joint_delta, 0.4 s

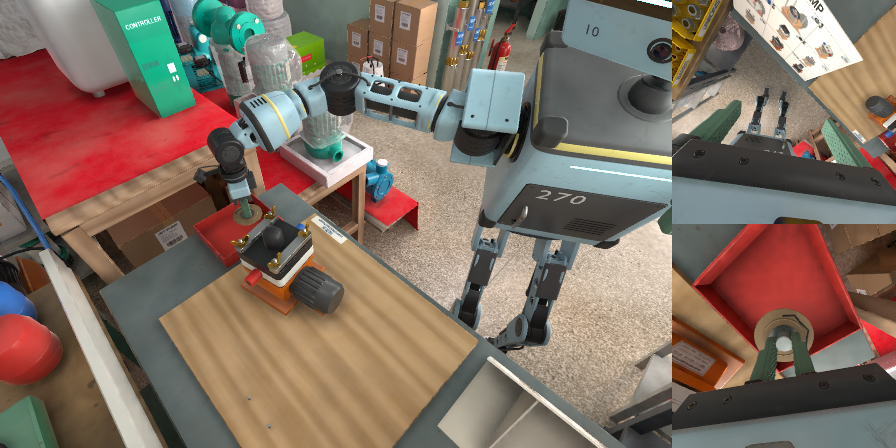R joints 84 105 -82 64 106 -76 10, 206 -804 89, 0 1 -100, -80 -60 -1, 21. L joints 150 0 -81 59 121 -115 69, 432 -21 479, 0 0 -100, 0 -100 0, 110. Torso joints 447. Base. Camera 782 -348 772, -64 -22 -74, -28 96 -3

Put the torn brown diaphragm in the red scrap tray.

R496493476496513526497480 B500500500
